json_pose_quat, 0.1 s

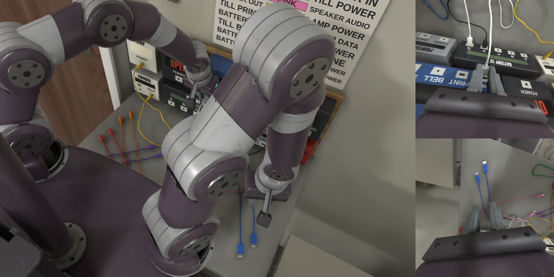R 270 -283 206, 12 6 -99, -43 90 0, 25. L 531 10 198, 38 1 -93, -1 100 0, 16. Base. Camera -130 -312 896, 57 26 -78, 48 -87 6
{"right": {"position": [0.270, -0.283, 0.206], "rotation": [0.067, -0.217, 0.974, 0.016], "gripper": 0.025}, "left": {"position": [0.531, 0.010, 0.198], "rotation": [0.191, -0.007, 0.982, 0.004], "gripper": 0.016}, "base": [0.000, 0.000, 0.000]}

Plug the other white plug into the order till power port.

{"left": {"position": [0.536, 0.013, 0.198], "rotation": [0.195, -0.002, 0.981, 0.003], "gripper": 0.000}}
